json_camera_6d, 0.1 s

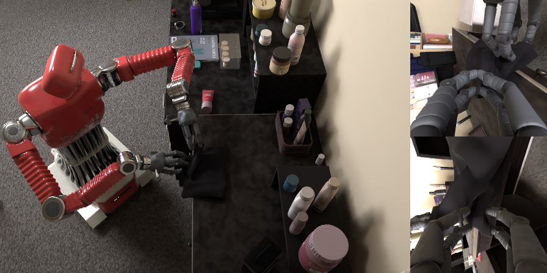R -93 112 1485, 91 3 42, -36 59 72, 26, tips 18 -22 147, 18 21 146, -18 20 147, -18 -21 146. L -40 35 1421, 29 96 3, -18 2 98, 0, tips 19 3 147, 18 -6 148, -18 -9 148, -18 6 148. Camera 1300, 0 -56 -83
{"right": {"position": [-0.093, 0.112, 1.485], "rotation": [0.225, 0.805, -0.550, -0.356, 0.593, 0.722], "gripper": 0.026, "thumb": [0.018, -0.022, 0.147], "index": [0.018, 0.021, 0.146], "middle": [-0.018, 0.020, 0.147], "ring": [-0.018, -0.021, 0.146]}, "left": {"position": [-0.040, 0.035, 1.421], "rotation": [-0.940, 0.290, -0.182, -0.184, 0.021, 0.983], "gripper": 0.000, "thumb": [0.019, 0.003, 0.147], "index": [0.018, -0.006, 0.148], "middle": [-0.018, -0.009, 0.148], "ring": [-0.018, 0.006, 0.148]}}

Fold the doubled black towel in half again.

{"right": {"position": [-0.090, 0.122, 1.488], "rotation": [0.224, 0.805, -0.549, -0.357, 0.592, 0.723], "gripper": 0.045, "thumb": [0.019, -0.032, 0.147], "index": [0.018, 0.032, 0.146], "middle": [-0.018, 0.031, 0.147], "ring": [-0.018, -0.032, 0.146]}, "left": {"position": [-0.048, 0.037, 1.429], "rotation": [-0.934, 0.303, -0.192, -0.190, 0.035, 0.981], "gripper": 0.000, "thumb": [0.019, -0.023, 0.130], "index": [0.018, 0.031, 0.121], "middle": [-0.018, 0.031, 0.122], "ring": [-0.018, -0.032, 0.121]}}
